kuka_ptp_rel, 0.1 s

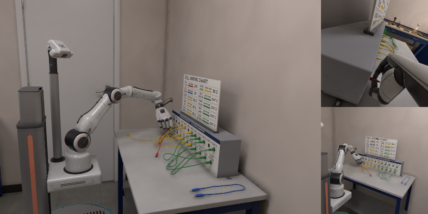R joints -26 39 63 -75 109 101, 730 139 48, 29 -7 -95, -18 -98 1, 0, tips 24 53 155, 26 78 157, 9 64 89, -14 61 79, -31 59 72. Torso joints 283. Base. Camera 16 -1390 573, 37 91 -20, 93 -37 4

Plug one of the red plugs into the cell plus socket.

SET_thumb({thumb_x 0.3, thumb_y 2.5, thumb_z -1.5})
SET_index({index_x 0.5, index_y -2.0, index_z -1.5})
